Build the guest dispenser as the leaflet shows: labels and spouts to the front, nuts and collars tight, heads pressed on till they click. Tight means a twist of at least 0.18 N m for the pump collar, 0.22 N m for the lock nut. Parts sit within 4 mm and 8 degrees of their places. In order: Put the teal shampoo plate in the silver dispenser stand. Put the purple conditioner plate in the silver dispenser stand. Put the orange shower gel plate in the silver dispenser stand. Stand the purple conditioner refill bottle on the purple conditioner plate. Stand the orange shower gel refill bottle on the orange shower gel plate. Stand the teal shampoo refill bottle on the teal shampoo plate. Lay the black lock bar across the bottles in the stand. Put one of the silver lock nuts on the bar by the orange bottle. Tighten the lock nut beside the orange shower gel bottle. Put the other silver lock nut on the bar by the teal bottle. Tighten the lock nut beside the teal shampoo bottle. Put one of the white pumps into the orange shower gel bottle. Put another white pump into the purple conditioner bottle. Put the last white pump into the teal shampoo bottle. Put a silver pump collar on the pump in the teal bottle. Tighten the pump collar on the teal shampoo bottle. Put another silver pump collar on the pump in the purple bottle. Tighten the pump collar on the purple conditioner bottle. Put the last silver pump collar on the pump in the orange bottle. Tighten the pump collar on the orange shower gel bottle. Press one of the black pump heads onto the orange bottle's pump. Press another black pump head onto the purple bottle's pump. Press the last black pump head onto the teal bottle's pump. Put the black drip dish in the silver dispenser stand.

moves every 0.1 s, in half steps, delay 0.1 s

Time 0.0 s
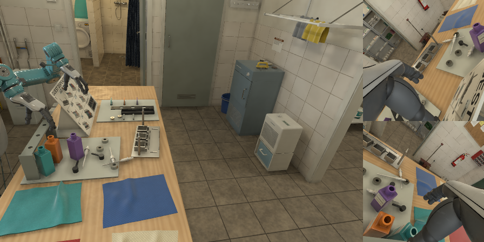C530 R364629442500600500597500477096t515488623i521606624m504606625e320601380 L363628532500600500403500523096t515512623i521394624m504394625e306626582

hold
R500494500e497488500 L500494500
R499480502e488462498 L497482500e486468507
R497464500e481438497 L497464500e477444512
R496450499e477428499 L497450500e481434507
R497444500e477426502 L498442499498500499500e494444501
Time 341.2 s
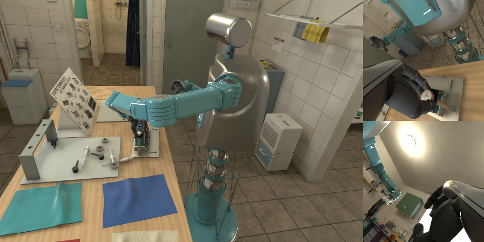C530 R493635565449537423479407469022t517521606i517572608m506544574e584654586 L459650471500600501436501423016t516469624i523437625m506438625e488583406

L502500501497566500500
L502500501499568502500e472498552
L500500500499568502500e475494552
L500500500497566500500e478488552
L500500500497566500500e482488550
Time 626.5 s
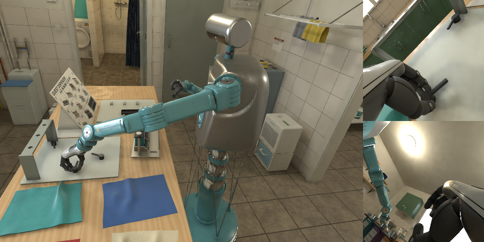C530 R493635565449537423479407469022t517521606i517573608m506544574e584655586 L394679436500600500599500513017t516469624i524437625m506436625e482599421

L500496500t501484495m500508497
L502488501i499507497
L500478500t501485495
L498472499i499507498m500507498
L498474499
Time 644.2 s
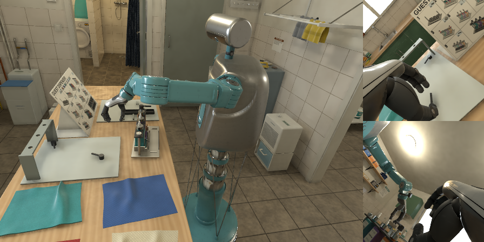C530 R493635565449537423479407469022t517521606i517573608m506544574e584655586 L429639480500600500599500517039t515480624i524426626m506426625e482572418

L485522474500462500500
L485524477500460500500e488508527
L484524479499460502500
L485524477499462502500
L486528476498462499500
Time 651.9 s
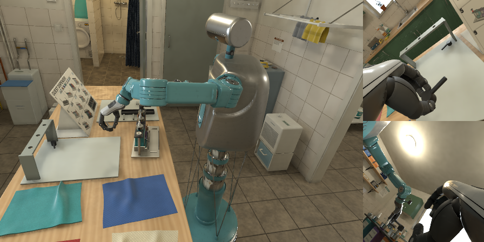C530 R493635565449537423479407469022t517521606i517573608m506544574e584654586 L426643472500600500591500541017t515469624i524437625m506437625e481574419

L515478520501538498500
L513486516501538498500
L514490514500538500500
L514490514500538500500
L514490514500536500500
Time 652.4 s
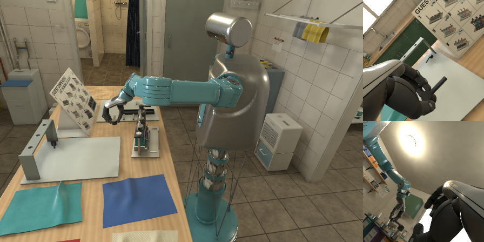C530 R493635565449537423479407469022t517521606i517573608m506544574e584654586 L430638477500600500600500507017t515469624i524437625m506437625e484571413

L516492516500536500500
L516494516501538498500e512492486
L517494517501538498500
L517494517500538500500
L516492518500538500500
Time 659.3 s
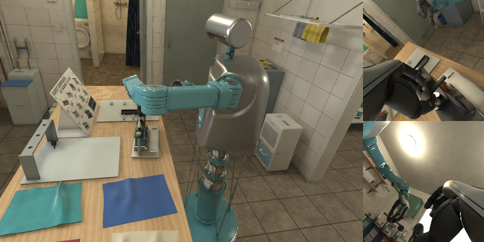C530 R494635565449537423479407469022t517521606i517572608m506544574e584655586 L456640504500600500498500400015t515468624i525438625m506438624e482580416

L501506498
L501504498e500492500
L498502499
L500498500
L500496500
L501496498
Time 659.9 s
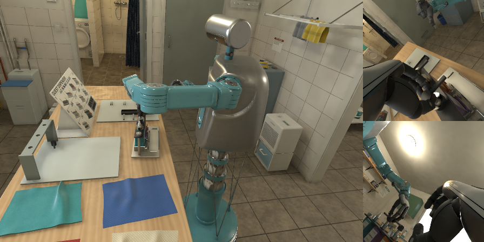C530 R493635565449537423479407469022t517521606i517573608m506544574e584656586 L456640504500600500498500400015t516468624i525438625m506438624e482579416

hold
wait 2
L500496500
L502494501
hold
hold
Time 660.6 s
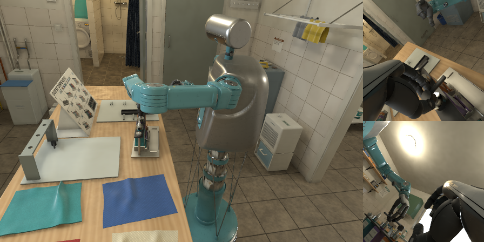C530 R493635565449537423479407469022t517521606i517573608m506544574e584655586 L456640504500600500498500400015t516468624i525438625m506438625e482579416

L500496500500502500500
L500498500500504500500t502470487
L502500501500508500500
L502500501500508500500
L500502500500508500500
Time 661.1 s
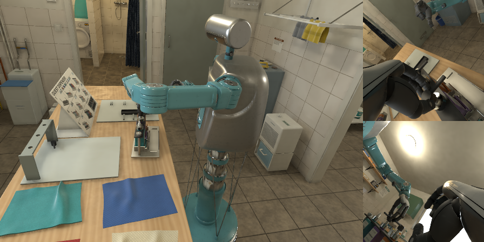C530 R493635565449537423479407469022t517521606i517572608m506544574e584655586 L456640504500600500495500400015t516468624i525438625m506438625e482579417

L501502498500506500500
hold
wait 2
Lt501484495i498507498m500508497
Lt499500500i500501500m500501500
Lt500501500i500499500m500499500
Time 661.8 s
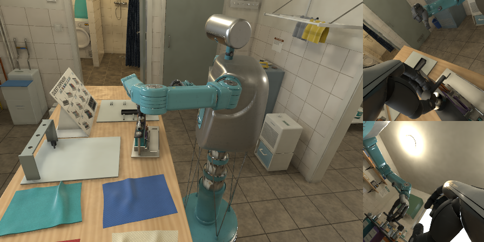C530 R493635565449537423479407469022t517521606i517573608m506544574e584655586 L456640504500600500491500400016t516469624i524437625m506438625e481580417

Lt500501500i500498500m500498500
Lt500501500i500498500m500498500
Lt500502500i500497500m500497500
Lt500509500i500492500m500491500
Lt499508500
Lt499506500i499495500m501495500
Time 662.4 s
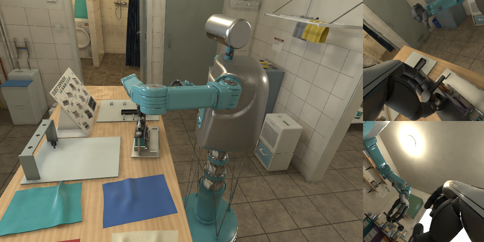C530 R493635565449537423479407469022t517521606i517573608m506544574e584655586 L456640504500600500491500400030t516475624i525431625m506431625e481580417

hold
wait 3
L500490500
L498476499t500501500i500499500m500499500
L493460496500498500500
L488452493501494498500m500498500
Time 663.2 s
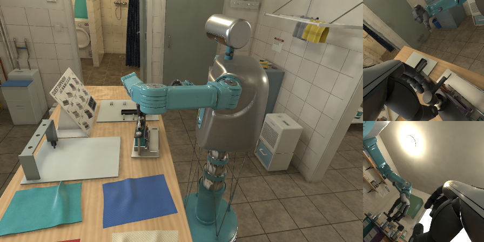C530 R493635565449537423479407469022t517521606i517573608m506544574e584655586 L456638504500600500491500400037t515479624i524427625m507428625e482579417

L479466488507484495500i500499500
L472488484512472492500t500501500i500499500e513498475
L467502480515466492500
L463504479514466493500t500502500i500499500m500499500
L461506478514466493500i500499500
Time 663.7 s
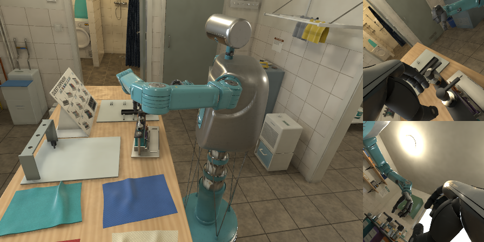C530 R493635565449537423479407469022t517521606i517572608m506544574e584655586 L450631501504600507509507401039t515480624i524426625m507426625e484577412

L461504478514464493500i500498500m500499500
L462506476514464493500i500499500m500499500
L462508476514466493500t500501500i500499500m500499500
L462506476516466493500m500499500
L462504476516466493500t500502500i500499500m500499500e511500483
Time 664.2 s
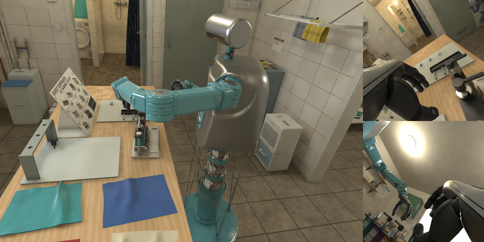C530 R494635565449537423479407469022t517521606i517573608m506544574e584655586 L440632495506598521540517410042t515482624i524424625m507424625e488581406

L462506476514466493500e512496486
L461506475514466493500i500498500m500499500
L462508474514466493500m500499500
L465510473514464493500t500501500m500498500
L462506476514464493500
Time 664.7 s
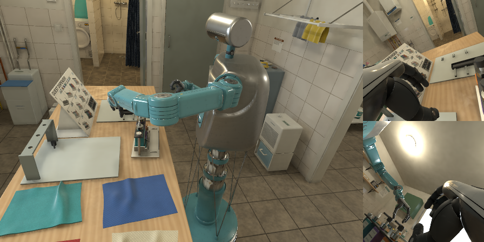C530 R494635565449537423479407469022t517521606i517573608m506544574e584654586 L430634489503593536567524430045t515483624i524423625m507423625e491581402

L463508479514466493500t500502500i500499500
L463510479514466493500e497482503
L465512479514466493500i500498500m500499500e496484505
L467514483515466492500e500510500
L468518486515466492500t500502500m500498500e503540497
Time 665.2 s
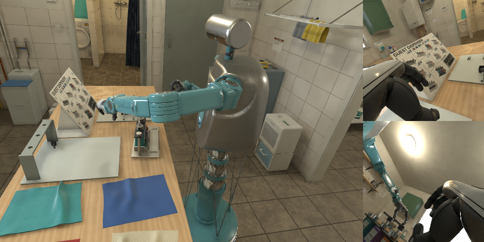C530 R493635565449537423479407469022t517521606i517572608m506544574e584656586 L420636484496588547587526458049t515485624i524421625m507421625e491579402

L464528483514464493500i500499500e503560497
L460534482514464493500i500498500
L458536485514464493500
L458538488515464492500t501502500m500499500
L461542488516464493500
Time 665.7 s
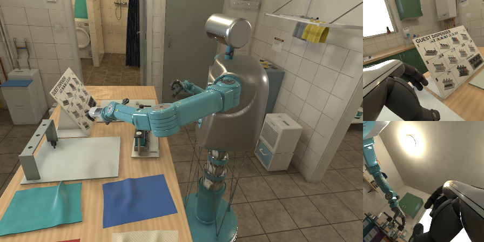C530 R493635565449537423479407469022t517521606i517573608m506544574e584655586 L410643481486582556597523490052t515487624i524419625m507419625e491592402

L461544488515464494500i500499500m500498500
L462546489514464493500t500501500
L462544492514464493500t500502500i500498500m500498500
L464542493514464493500
L465542492514466493500i500498500
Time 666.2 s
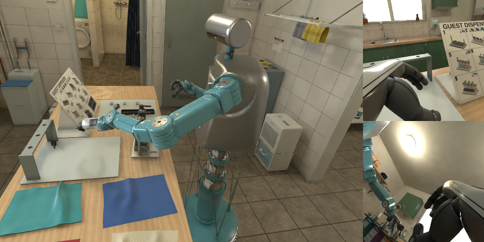C530 R493635565449537423479407469022t517521606i517572608m506544574e584655586 L399654478473575560596515525056t515489624i524418625m507417625e491608409

L468538491512470495500m500499500
L472534493509474495500
L481524495507480495500
L488514498504486498500e495506519
L493506499e495500509
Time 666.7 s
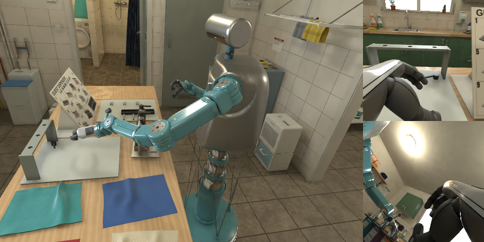C530 R493635565449537423479407469022t517521606i517573608m506544574e584655586 L391663475462571559587506549059t515490624i524416625m507416625e489617418

hold
L500502500500500500500
hold
L501500498
Lt500501500i500499500m500501500
Lt500506501i498493501m499510497
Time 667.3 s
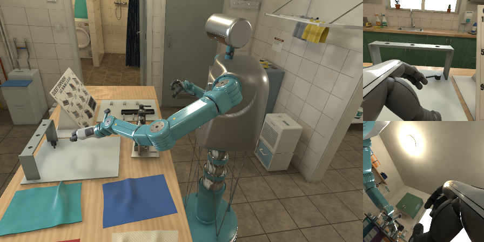C530 R493635565449537423479407469022t517521606i517573608m506544574e584655586 L391664475460571559585505552059t515490624i524416625m507416625e489617419

Lt500513501i495486501m498532479
Lt500518499i494483499m499538461
Lt500516498i494486497m501527456
Li495492498m501511470
Lm501501488
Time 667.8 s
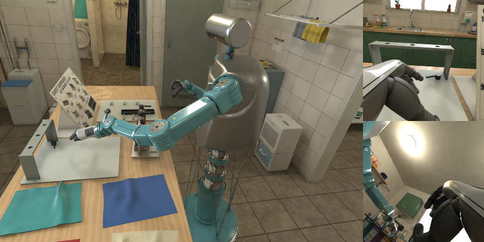C530 R493635565449537423479407469022t517521606i517573608m506544574e584655586 L391664475460571558585505552068t515509624i517397625m506456583e489617419

Lm500501495
hold
hold
L501500496m500500499 B500500499
L502500491500498500500 B500500497
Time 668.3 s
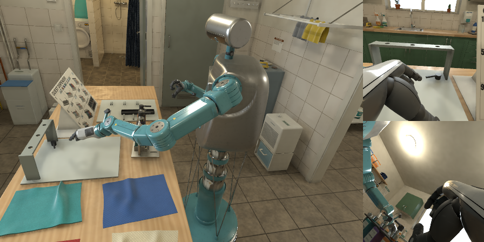C530 R493635565449537423479407469022t517521606i517572608m506544574e584655586 L391664475460571559585505552071t515512623i515396624m506457574e489617419

L502500488 B500500495
L503500484500498500500 B500500493
L504500480500496500500 B500500492
L506500477500496500500 B500501491
L506498474500496500500 B500501489
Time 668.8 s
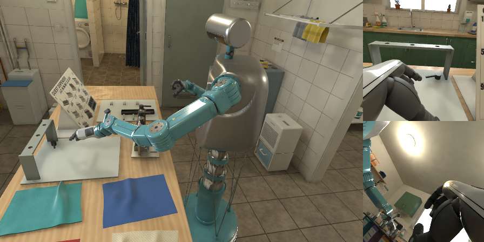C530 R495635567447537424478407470022t517521606i517573608m506544574e586655586 L391664475460571558585505552071t515512623i515396624m506457574e488617418

L507500470500494500500 B500501487
L508500465500494500500 B500500486
L508500462500494500500 B501500485
L508500460500494500500 B501501484
L509502458501492498500 B500501483
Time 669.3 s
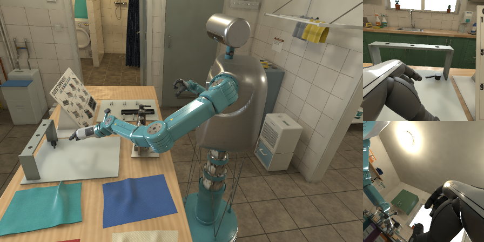C530 R498635571443537427477407471022t517521606i517573608m506544574e589655585 L390664476460571558585506552071t515512623i515396624m506457574e487617416

L511500452500492500500 B500501482
L513498451500492500500e517490467 B500501480
L511502449500492500500e517488467 B500501479
L510500448500492500500 B501501479
L514500446500490500500 B501501478
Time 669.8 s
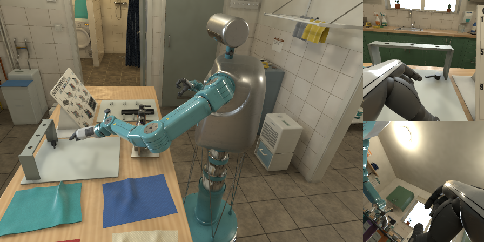C530 R503635575437537431475407473022t517521606i517573608m506544574e595655582 L391664475460571559586505552071t515512623i515396624m506457574e484615414

L513500443500490500500 B500501478
L513500443500490500500 B500501477
L513500443500490500500 B500501477
L513502443500490500500 B501501476
L513500441500490500500 B501501476
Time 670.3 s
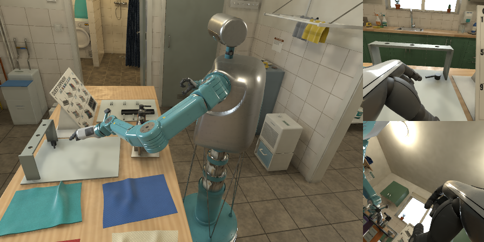C530 R509635580432537437472407475022t517521606i517572608m506544574e601655579 L391664476460571559585505552071t515512623i515396624m506457574e481614411

L513500441500490500500 B500501476
L513500441500490500500 B500501476
L515500442500490500500e518476466 B500501477
L513502443498492499500 B501501477
L512500442500492500500 B501501477
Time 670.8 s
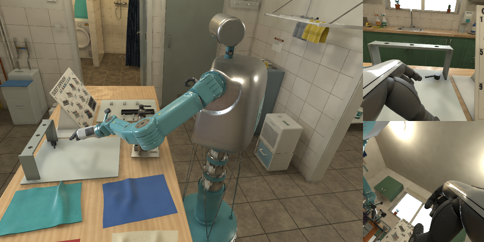C530 R516635585426537444470407478022t517521606i517573608m506544574e607655575 L391664476460570559585505552071t515512623i515396624m506457574e478610410

L512500445500490500500 B500501478
L512500445500490500500 B500501478
L512500448500492500500 B500501479
L510500451500492500500 B500501480
L510500454501492498500 B501501481
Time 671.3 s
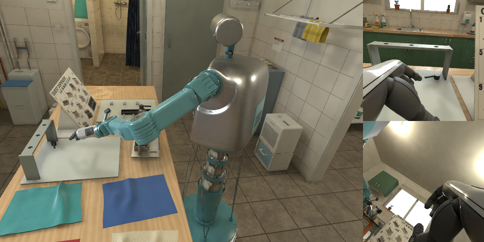C530 R522635589421537450468407480022t517521606i517573608m506544574e613655571 L390664476460570559586505551071t515512623i515396624m506457574e474604410

L512500455500492500500 B501501482
L509500458500492500500 B500501483
L509500461500494500500 B500501484
L508500462500494500500 B500501485
L507502467498494499500 B500501486
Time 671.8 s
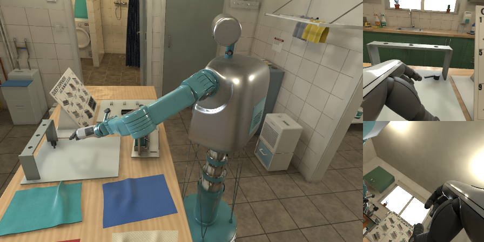C530 R527635591418537456467407482022t517521606i517573608m506544574e617655568 L390664476460570559586505551071t515512623i515396624m506457574e470599410

L506500471 B500500488
L506500474500496500500 B500500490
L505500478500496500500 B500500491
L504500480500496500500 B501501492
L503500484 B501501494
